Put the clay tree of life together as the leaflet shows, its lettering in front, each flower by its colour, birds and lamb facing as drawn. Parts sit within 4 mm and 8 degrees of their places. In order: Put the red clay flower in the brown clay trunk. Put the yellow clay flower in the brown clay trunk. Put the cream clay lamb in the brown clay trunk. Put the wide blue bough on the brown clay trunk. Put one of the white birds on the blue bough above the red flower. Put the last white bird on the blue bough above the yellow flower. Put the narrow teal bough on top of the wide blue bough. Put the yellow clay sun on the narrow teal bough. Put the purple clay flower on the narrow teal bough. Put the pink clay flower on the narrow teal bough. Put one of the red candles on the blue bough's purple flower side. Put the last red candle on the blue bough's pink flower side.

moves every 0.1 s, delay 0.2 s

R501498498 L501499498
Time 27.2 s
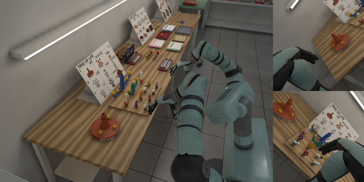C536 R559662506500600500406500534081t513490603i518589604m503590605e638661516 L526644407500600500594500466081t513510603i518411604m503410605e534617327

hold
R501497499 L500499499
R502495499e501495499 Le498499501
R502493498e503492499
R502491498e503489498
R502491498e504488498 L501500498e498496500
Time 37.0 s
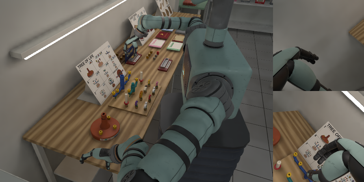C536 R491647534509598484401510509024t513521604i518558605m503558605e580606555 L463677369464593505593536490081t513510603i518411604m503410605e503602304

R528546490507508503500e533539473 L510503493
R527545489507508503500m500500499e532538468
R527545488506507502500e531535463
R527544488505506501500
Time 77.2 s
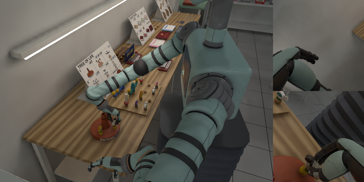C536 R468710461502600498597498475011t513526604i518549605m504550605e505641493 L469679364459591504591542491081t513510603i518411604m503410605e510606300

R501505501
R501503501
hold
hold
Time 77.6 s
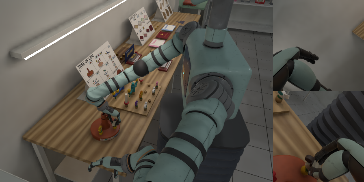C536 R468712462502600498597498475011t513526604i518549605m504550605e505641492 L469679365459591504591542491081t513510603i518411604m503410605e510606300

R502499501t502511497i499493498
Rt501504499i500498499m500499499
R501499501t500499500i500501500m500501500
Rt500499500i500501500m500502500
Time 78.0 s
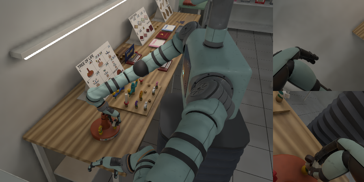C536 R468712462502600498597498475011t513526604i518549605m504550605e505642492 L469679365459591504591542491081t513510603i518411604m503410605e510606300

Rt500498500i500502500m500502500
Rt500498500i500502500m500503500
Rt500494500i500507500m500506500
Rt500490500i500512500m500511500
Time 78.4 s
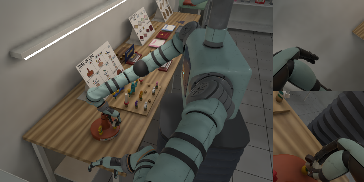C536 R468713462502600498597498475015t513524605i518551606m504552605e505642492 L469679364459591504591542491081t513510603i518411604m503410605e510606300

Rt500489500i500513500m500512500
hold
Rt500496500
hold
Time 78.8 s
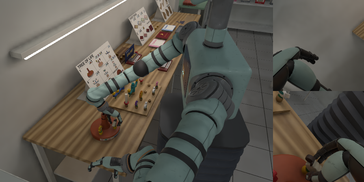C536 R468713462502600498597498475035t512515605i518563606m504563605e505642492 L469679365459591504591542491081t513510603i518411604m503410605e510606300

hold
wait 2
R501495501
R501491501
R501487500
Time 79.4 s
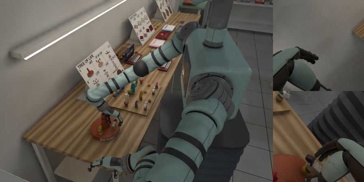C536 R468713462502600498597498475043t512511605i518567606m504567605e505642492 L469679365459591504591542491081t513510603i518411604m503410605e510606300

R501484503
R501482515500500501500
R501480527500501501500
R501478539500501501500
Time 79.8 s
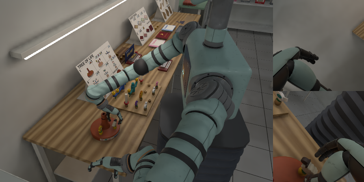C536 R468708462501600498597498475043t512511605i518567606m504567605e505641495 L469679364459591504591542491081t513510603i518411604m503410605e510606300

R501476547500501502500
R502476551501501502500
R503478552501501502500
R504480552501502503500
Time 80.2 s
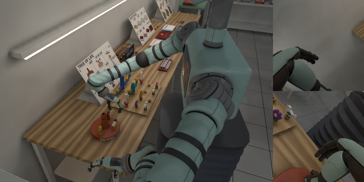C536 R467698478498600498596501474043t512511605i518567606m504567605e508637511 L469679365459591504591542491081t513510603i518411604m503410605e509606300

R505482552501502503500
R506484553502501503500e517489526
R507486554502501503500
R508488553502502504500
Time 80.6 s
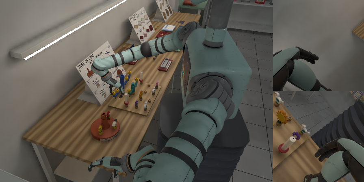C536 R468690501494600500596506471043t512511605i518567606m504567605e514630527 L469679365459591504591542491081t513510603i518411604m503410605e510606300

R508490553503502505500
R508493554503501505500
R508495553503501505500
R507497549503502505500
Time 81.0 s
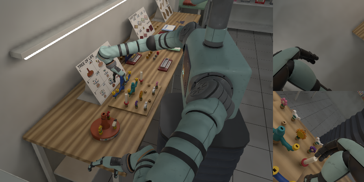C536 R470685525487599503594513469043t512511605i518567606m504567605e523626538 L469679365459591504591542491081t513510603i518411604m503410605e510606300

R505499543503502505500
R504500534503501504500
R503500523502501503500
R501499511e501504498
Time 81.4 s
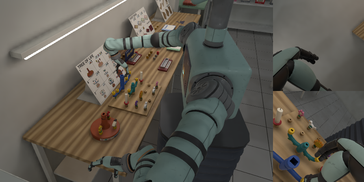C536 R472684547480598506592521467043t512511605i518567606m504567605e529624542 L469679365459591504591542491081t513510603i518411604m503410605e510606300

hold
R501499499
hold
hold
